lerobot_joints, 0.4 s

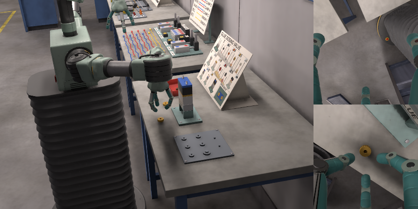R joints 101 49 -107 134 -119 94 -41, 359 -203 80, 0 0 -100, 11 -99 0, 44, tips 0 -30 147, 26 15 146, -26 15 146. L joints -3 125 28 123 -82 107 -82, 305 336 323, 0 0 -100, 0 -100 0, 142, tips 0 82 147, 71 -41 147, -71 -41 147. Torso joints 355. Base. Camera 21 -1684 864, 19 87 -45, 97 -25 -7
{"right_j1.pos": 101.3, "right_j2.pos": 48.8, "right_j3.pos": -106.8, "right_j4.pos": 134.1, "right_j5.pos": -118.8, "right_j6.pos": 94.3, "right_j7.pos": -40.6, "right_grip.pos": 31, "right_thumb_x.pos": 0.0, "right_thumb_y.pos": -30.0, "right_thumb_z.pos": 146.6, "right_index_x.pos": 26.0, "right_index_y.pos": 15.1, "right_index_z.pos": 146.3, "right_middle_x.pos": -25.7, "right_middle_y.pos": 15.0, "right_middle_z.pos": 146.5, "left_j1.pos": -3.1, "left_j2.pos": 125.5, "left_j3.pos": 27.9, "left_j4.pos": 122.8, "left_j5.pos": -81.9, "left_j6.pos": 106.5, "left_j7.pos": -81.6, "left_grip.pos": 100, "left_thumb_x.pos": 0.0, "left_thumb_y.pos": 82.0, "left_thumb_z.pos": 146.6, "left_index_x.pos": 71.1, "left_index_y.pos": -41.1, "left_index_z.pos": 146.5, "left_middle_x.pos": -71.1, "left_middle_y.pos": -41.0, "left_middle_z.pos": 146.5, "t1.pos": 354.8, "forward.pos": 0.0, "left.pos": 0.0, "turn_left.pos": 0.0}

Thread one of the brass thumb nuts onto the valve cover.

{"right_j1.pos": 97.0, "right_j2.pos": 47.9, "right_j3.pos": -110.6, "right_j4.pos": 133.5, "right_j5.pos": -123.8, "right_j6.pos": 90.0, "right_j7.pos": -37.5, "right_grip.pos": 31, "right_thumb_x.pos": 0.0, "right_thumb_y.pos": -30.1, "right_thumb_z.pos": 146.6, "right_index_x.pos": 26.3, "right_index_y.pos": 15.4, "right_index_z.pos": 146.4, "right_middle_x.pos": -25.9, "right_middle_y.pos": 15.2, "right_middle_z.pos": 146.6, "left_j1.pos": -3.1, "left_j2.pos": 125.5, "left_j3.pos": 27.9, "left_j4.pos": 122.8, "left_j5.pos": -81.9, "left_j6.pos": 106.5, "left_j7.pos": -81.6, "left_grip.pos": 100, "left_thumb_x.pos": 0.0, "left_thumb_y.pos": 82.0, "left_thumb_z.pos": 146.6, "left_index_x.pos": 71.1, "left_index_y.pos": -41.1, "left_index_z.pos": 146.5, "left_middle_x.pos": -71.1, "left_middle_y.pos": -41.0, "left_middle_z.pos": 146.5, "t1.pos": 355.1, "forward.pos": 0.1, "left.pos": 0.0, "turn_left.pos": 0.0}
